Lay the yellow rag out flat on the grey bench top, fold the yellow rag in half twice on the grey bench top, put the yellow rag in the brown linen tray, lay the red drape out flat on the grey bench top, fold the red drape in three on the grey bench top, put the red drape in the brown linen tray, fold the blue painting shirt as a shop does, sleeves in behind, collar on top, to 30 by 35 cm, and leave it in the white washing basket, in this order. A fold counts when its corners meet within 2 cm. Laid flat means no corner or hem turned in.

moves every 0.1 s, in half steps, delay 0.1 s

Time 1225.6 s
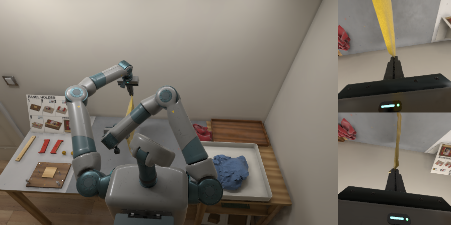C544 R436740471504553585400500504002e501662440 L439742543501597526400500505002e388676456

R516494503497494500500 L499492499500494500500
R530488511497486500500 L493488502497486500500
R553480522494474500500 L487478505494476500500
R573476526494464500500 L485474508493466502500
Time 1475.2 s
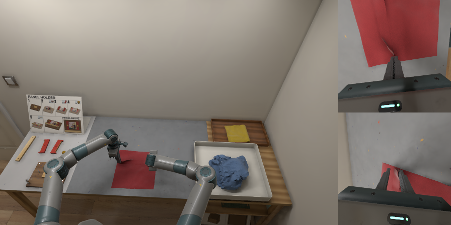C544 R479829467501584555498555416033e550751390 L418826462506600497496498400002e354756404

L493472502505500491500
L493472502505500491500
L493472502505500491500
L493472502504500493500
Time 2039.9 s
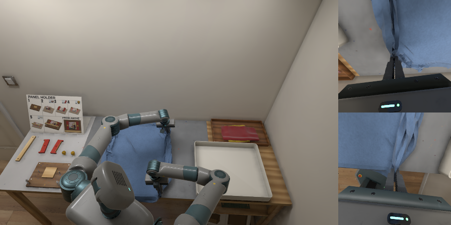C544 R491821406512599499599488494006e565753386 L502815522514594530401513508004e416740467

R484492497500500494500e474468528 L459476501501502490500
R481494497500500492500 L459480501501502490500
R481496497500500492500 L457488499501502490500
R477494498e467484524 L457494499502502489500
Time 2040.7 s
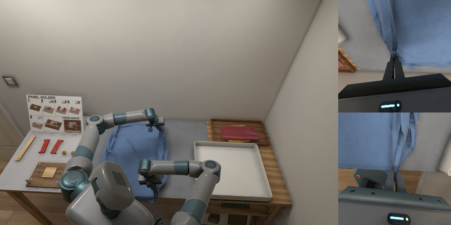C544 R484820406520598498598480494006e553744396 L487812523527591531404525510004e392740468

R476498497500500492500 L460504502501502490500
R476498500501500493500 L460506502501500490500
R476500500500500492500 L460510502501500490500
R476504497500500492500e460496518 L460514499499502489500
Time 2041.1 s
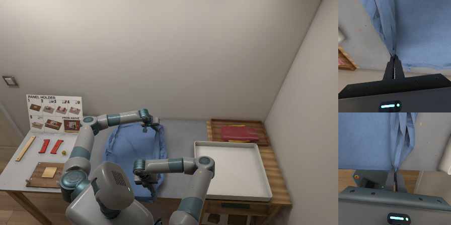C544 R480820406525597498597475494006e546743400 L481813524532589531405530511004e383742466

R477508495500500492500e458488519 L460518499499502489500
R479510497501500493500e458482519 L462522498499502489500
R479510500501500493500e456480519 L466524499501502490500
R479512500501500493500 L470528497501502490500
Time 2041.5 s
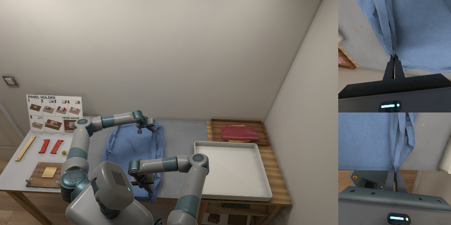C544 R476821406528596498596472494006e541741402 L475816524537588531407535512004e377743464

R480512498500500492500 L473530497501502490500
R483514498 L474532498501502490500
R486514498500500494500 L477532498500502492500
R489514498 L483526498500502492500
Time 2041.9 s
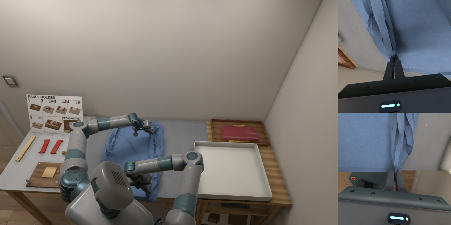C544 R473824406532595498594467494006e533741405 L470822524542585530409540513004e370747462

R493510499500500497500 L489518498
R496506499500500497500 L494508497
hold
L500500497
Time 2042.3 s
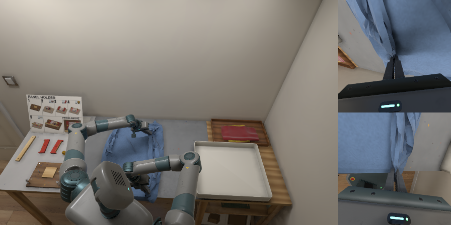C544 R472825406534594498594466494006e531742405 L469825524545584530411543513004e368748461

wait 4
R501498499 L503496497
hold
R503498497
hold
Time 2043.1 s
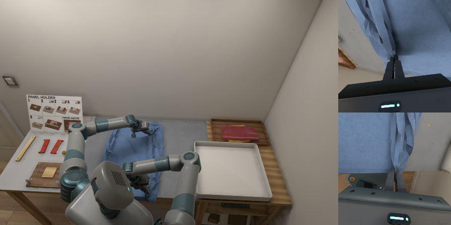C544 R472826406534594498594466494006e531742405 L469825524545584530411543513004e368749461

hold
hold
R499500499 L497496497
R497500497 L493496499
R493498496 L486496501
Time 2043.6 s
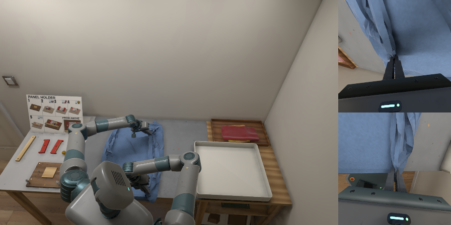C544 R472826406534594498594466494006e531742405 L469825525545584530411543513004e368748461

R491498495 L480496501
R490498496 L475498501
R490498496 L473498503
R491498495 L472496504501500499500
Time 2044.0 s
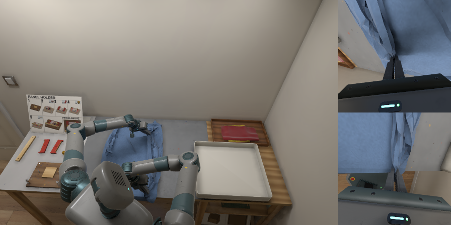C544 R470826406534594498594466495006e529742405 L465825525545584530411543513004e366748460

R491500495 L475494504
R494500495 L479496502
R496500496 L486496501
L490498499
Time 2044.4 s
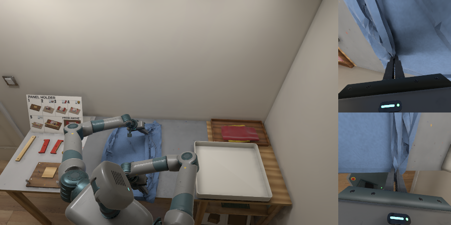C544 R469826406534594498594466494006e528742406 L461825526545584530411543514004e362748459

hold
hold
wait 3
L503500497
R500500497 L504504496
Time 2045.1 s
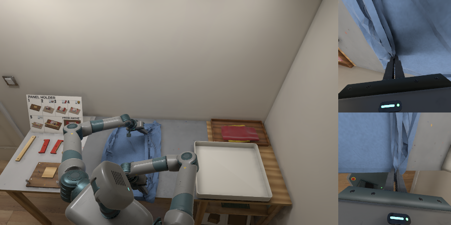C544 R469826406534594498594466494006e528743406 L460825526545584530411543513004e362748459

R500504497 L507508495
R500508500 L510512495
R500510500503500500500 L510514495500498500500
R501512499 L510514495
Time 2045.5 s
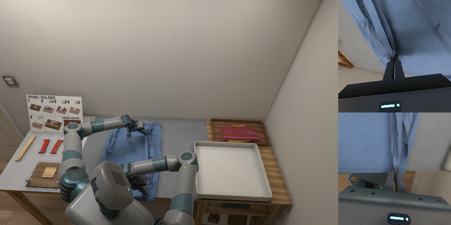C544 R468827406534594498594466494006e528743406 L462827526545584530411543513004e363749459

R500510497 L507512495
R500508497 L507506495
L504502496
hold
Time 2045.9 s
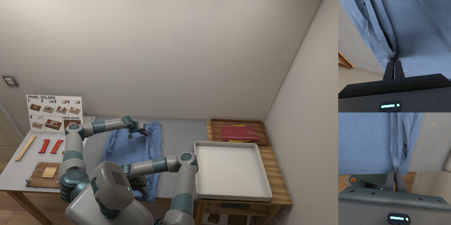C544 R468829406534594499594466494006e527744405 L462829526545584530411543513004e364750459

hold
hold
R500498497500500500520 L501496499500500500522
hold
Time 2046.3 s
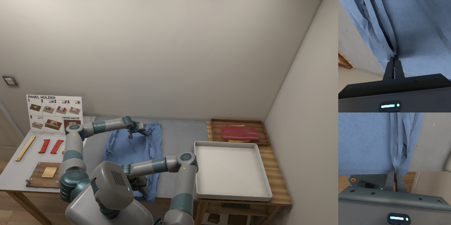C544 R468829406534594499594466494006e527744405 L463829526545584530411543513005e364750459

hold
hold
L501498496
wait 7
R499494499499500501518 L496490496501500501518
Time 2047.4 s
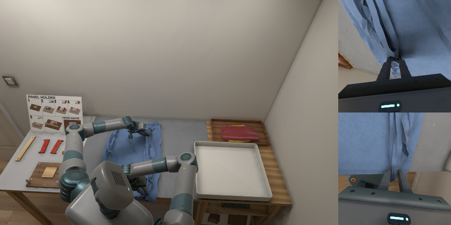C544 R468829406534594499594466494026e527744405 L463829526545584530411543513026e364750459

R494490500499500504500 L490482496502500504500
R492480500499500510500 L481470494502500510500
R489470501501500514500 L477462490502498515500
R489462503501500517500 L475456488501498520500
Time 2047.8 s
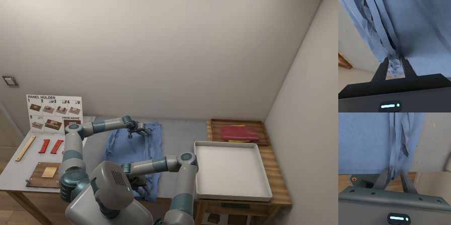C544 R467827406531595498595469494044e529743405 L461826525542585531409540513044e363747459

R490458508501500520500 L477454487501496523500
R493456510501500523500 L477456484501496525500
R496456510503500524500 L478456483501496525500
R499454513503500524500 L478456480500496527500
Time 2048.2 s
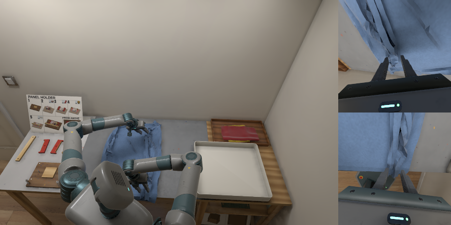C544 R466821408520598499598479494044e536740404 L457820523531589532405529511044e363742461

R504454517503500524500 L476454476498494526500
R505454521501500523500 L475454471497494527500
R505456524501500523500 L474458466496496526500
R505464521499500518500 L480464468495498520500
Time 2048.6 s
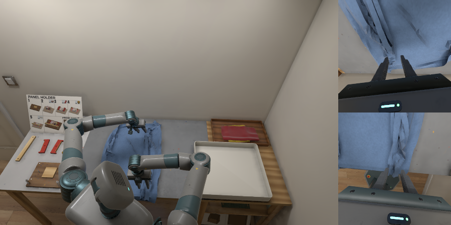C544 R466814410509600500599491494044e544738402 L454814520519593533402517509044e365739462

R505474515499500513500 L487472475498498514500
R503486508 L492482485
L497490492499500504500
hold
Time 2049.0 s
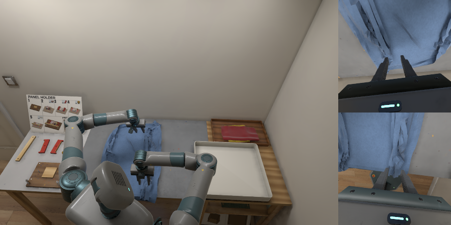C544 R467810414500600499600500494044e550737399 L451809516509594531401507507044e366736463

hold
hold
R516496506503504500500 L499496486
R532496515503508500500 L496496475499502499500
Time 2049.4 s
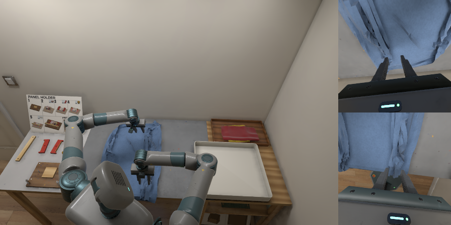C544 R467810414500600499600500494044e550737399 L451809516509595531401507508044e366735463

R555492534504512501500 L492496455496504499500
R573490547504516501500 L489494441494506500500
R588484558506520500500 L488492430494508500500
R595482559506522500500 L487492426494510500500
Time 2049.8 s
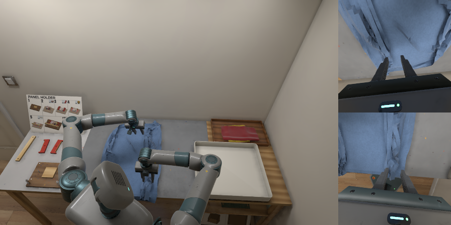C544 R474809419500600501599500488044e556736396 L449808511510595529401507509044e363735462

R596484561506522500500 L489492423493512502500
R596486563507522501500 L489494420493512502500
R595488565507522501500 L493494418493514502500e480492492
R598490565507522501500 L493496415492514503500
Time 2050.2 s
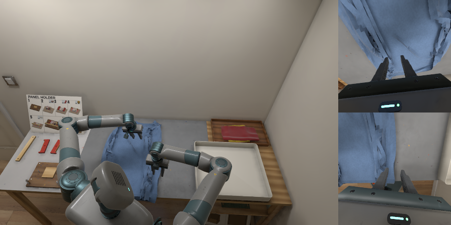C544 R491806430500600504597501475044e568732389 L447807497511596525402507516044e357734459

R596494563506522500500 L494496414492516503500
R598498562506522500500 L496500412492516503500
R601500559507522498500 L503502413493518505500
R605498557506522497500 L516504411492520506500
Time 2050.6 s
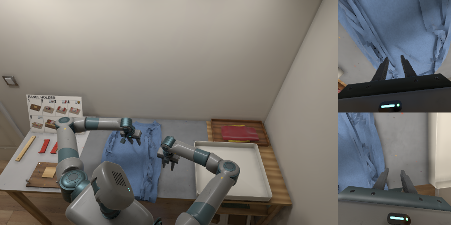C544 R505806440500600507593502465044e573732385 L446807486512597521403507523044e355734459

R606496556507524495500 L530504408492522506500
R606496556505524494500 L539504403492522506500
R606496553507524493500 L545504400492524506500
R604496552505522491500 L549504401492526506500
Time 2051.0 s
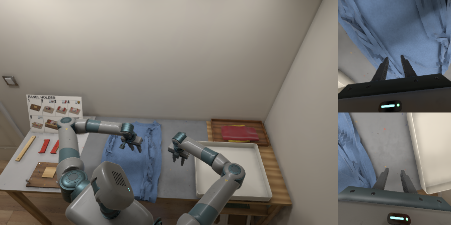C544 R522806449503600509588502453044e578731381 L450808471511598516406505534044e358735460

R604496552507522490500 L553502400493526507500e573508526
R604496552507524490500 L557500398493528507500
R603496550508524491500 L562498397493528507500
R599498549508524491500 L562498399493528507500
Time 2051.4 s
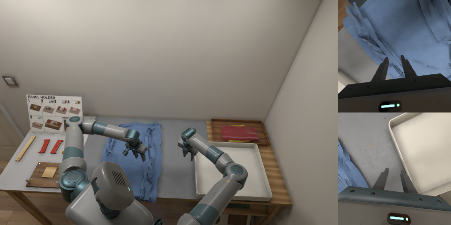C544 R538805458509599511581499442044e579729380 L458809455509599511412503547044e369737464

R594498548509522490500 L565498399495530506500
R589498548509522490500 L565498402495530506500
R583498546509522490500 L570498405495530506500
R580498543511522491500 L574498410495530506500
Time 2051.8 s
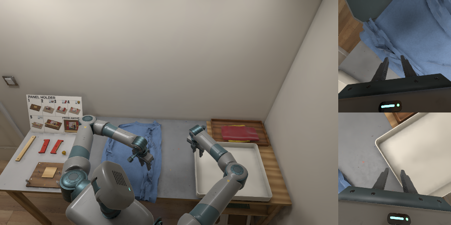C544 R556805467516598514572498431044e579729381 L470809438506600506422501562044e391740468

R574500540511522491500 L578500411495528506500
R568502538511520491500 L579502413495528506500
R563502535512520490500 L582502413496528507500e637506489
R558502531511518491500 L579500415496528507500
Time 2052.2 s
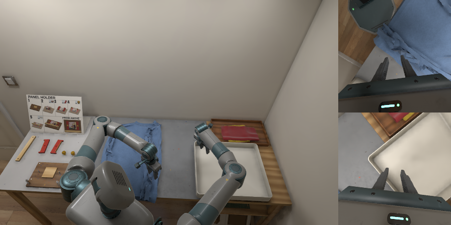C544 R568806474522596517563499422044e577729382 L482809423503600502433500574044e412742467

R546500523510516492500 L566498430496524504500
R533498517507510495500 L546500450497518503500
R516498509506506497500 L524500471
hold
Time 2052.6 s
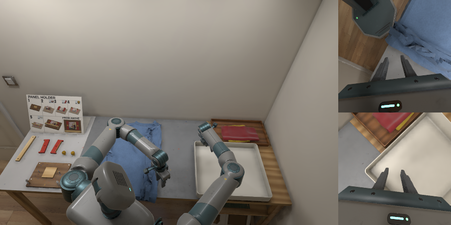C544 R576806478527594519556500417044e576730383 L493810413500600500443500582044e427742464

R500498500
hold
hold
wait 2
L497500500
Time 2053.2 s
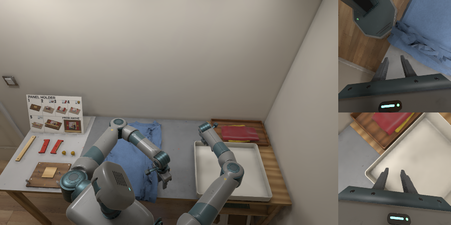C544 R576806479528594520556501417044e576730383 L494810412500600500444500583044e427742464

hold
hold
hold
hold
L499498499 B500500505
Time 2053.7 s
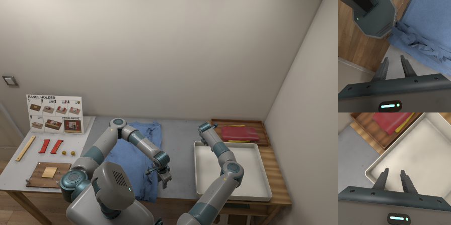C544 R576806479528594520556501417044e576730383 L493810412500600500444500583044e427742464

B500500514
B500500525
B500500535
B500500544
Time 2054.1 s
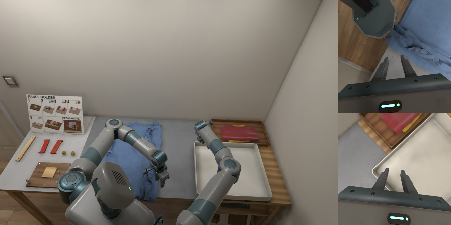C544 R565806488526594522561501421044e571730392 L487810415500600500438500579044e417742463

B500500552
B500500560
B500500566
B500500572
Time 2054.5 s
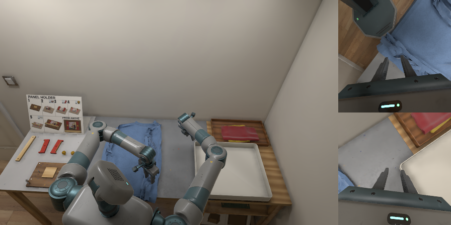C544 R538806504523594525572501431044e561730407 L472810421500600500427500569044e399742458

B500500576
B500500579
B500500581
R500496497 B500500581
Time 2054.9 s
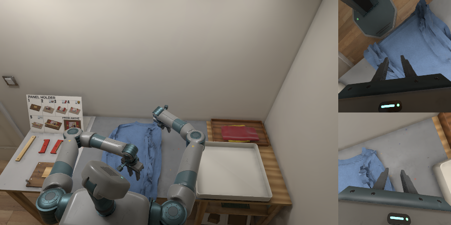C544 R493806520517594530586501449044e538730431 L447810424500600500414500550044e369742445

B500500579
B500500577
B500500573
B500500568
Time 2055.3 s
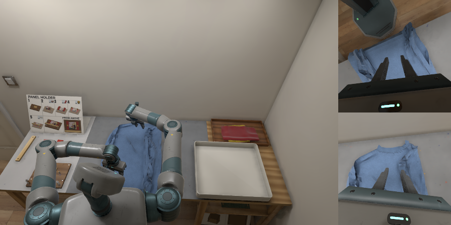C544 R444806526509594533596501471044e509730450 L422810422500600500404500529044e341742423

B500500561
B500500554
B500500545
B500500536
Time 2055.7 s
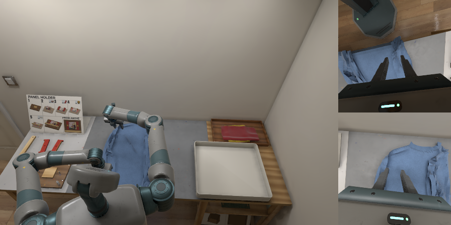C544 R404806522503594534599501490044e478730461 L403810416500600500400500510044e320742398

B500500526
B500500516
hold
hold
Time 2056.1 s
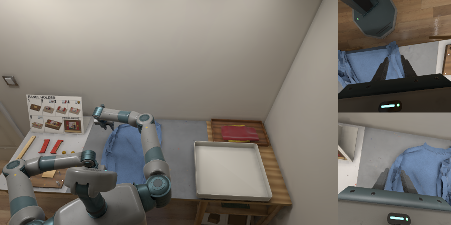C544 R393806520501594534600501495044e470730462 L398810413500600500400500504044e316742391

R501500499500500500505 L501500499500500500505 B500500500
R500506500 L499506501
R499516501500500497500 L497516503500500497497
R496530504498502496497 L496530507
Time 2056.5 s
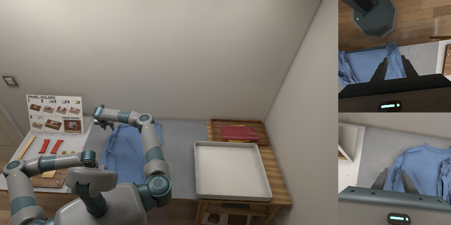C544 R394807520501594534600501495049e470730462 L398810414500600500400500504049e316742391

R496544507500502494500 L496540510500502494500
R496554507500502494500 L495546512500502494500
R497558506500500494500 L495548512500502494500
R500560503497500494500 L496550507500500494500
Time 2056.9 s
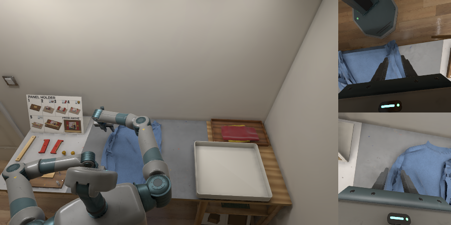C544 R393816522505594533600497494046e464735460 L397818416503600500400503505046e315747389

R500560503497500494500 L499552504500500494500
R500558503 L497556503501500493500
R500558503498502496500 L494556503
R501546501 L496546502501500496500
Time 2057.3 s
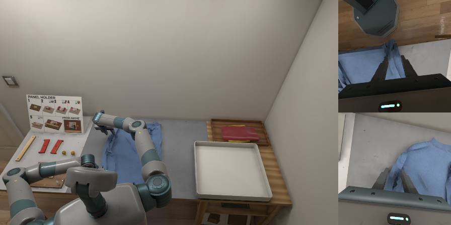C544 R393826523507595531600494494046e458741457 L396827417507600499400507505046e314753385

R503534500499500499500 L497534500
R503518500
R503506500500500500500 L501508499
hold
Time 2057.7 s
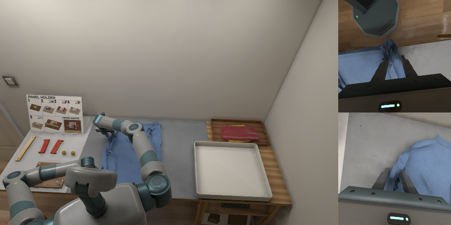C544 R393830523508595531600493494046e456744456 L396832417508600499400508505046e313756384

hold
R503498497
hold
R503498497
R503500497 L501500499
R501502499 L501502499
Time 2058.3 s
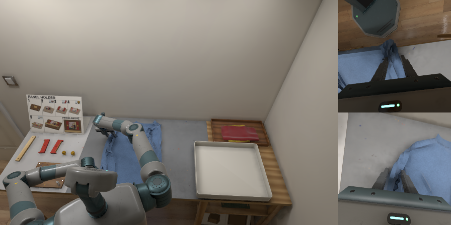C544 R393830523508595531600493493046e456744456 L396832417508600500400508505046e313756384

R503506500 L501506499
R503506500 L501506499
R503506500 L501506499
R503506500 L501506499
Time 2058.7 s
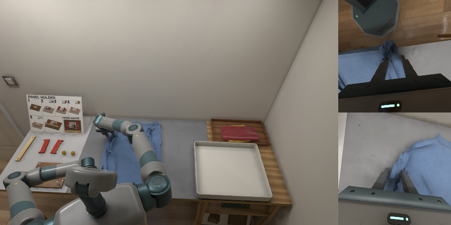C544 R393832523509595531600493493046e455744455 L396833417508600499400508505046e313756384

R503506500 L501508499
R501508501 L501506499
L501504499500500500500
hold
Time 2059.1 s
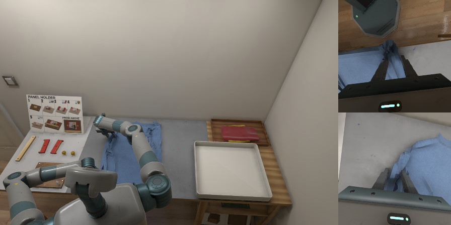C544 R393833524508595531600493494046e454745455 L396833417508600500400508505046e313757384

hold
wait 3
L501504499500500500500
L501504499500500497500
R503504500 L504506498500500494500
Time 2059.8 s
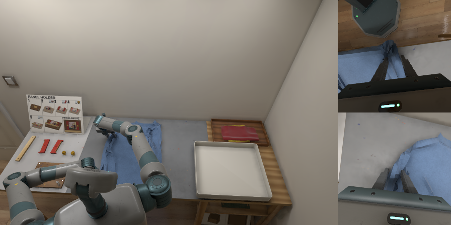C544 R393833524508595530600494494045e454745455 L396833417508600499401508505046e313757383

L504506498500500494500
hold
hold
hold
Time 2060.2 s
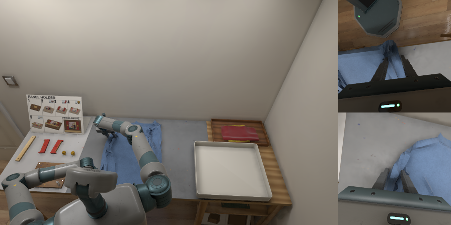C544 R393833524508595530600494494045e454745455 L396833417511599499401511505046e312757382

R503504500500500500488 L501504499500500500487
L504504498
R508504500 L507504498
R514502499 L510504498500500500497
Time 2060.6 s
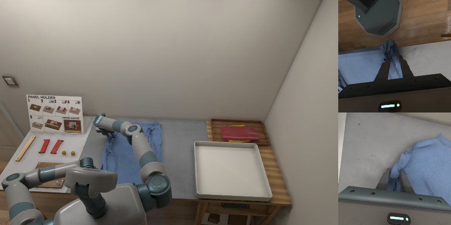C544 R393833524507595530600494494034e455745455 L396833417511599499401511505033e312757382

R514502499501502499497 L511504497500500500490
R514502499
R511502499 L506506497500500500509
R510504498500500497500
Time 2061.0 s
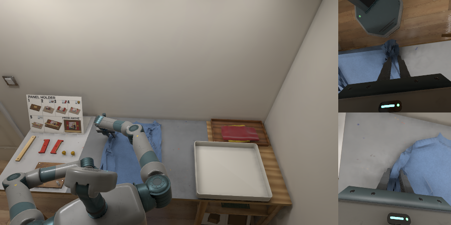C544 R393833524508595531600494493031e456745456 L397833417512599499401512506027e313757383

hold
hold
R508504500499500499505
hold
